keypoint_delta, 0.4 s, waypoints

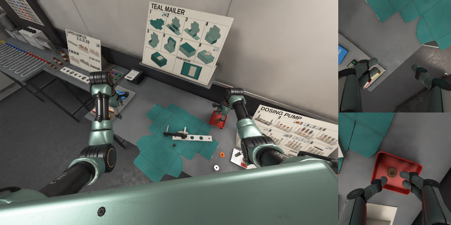R 347 747 448, 0 100 0, 10 0 99, 29, tips 0 -24 145, 12 19 145, -12 24 147. L -284 605 403, 0 100 0, 23 0 -97, 72, tips 0 45 146, 12 -44 147, -12 -44 147. Base. Head -7 57. Camera 806, 0 84 54, 100 0 0

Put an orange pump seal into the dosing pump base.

R427469475497500489499501512t500495500i500508501m500505500 L500499498501501497501500506t500500500i500500500m500500500 B500500500
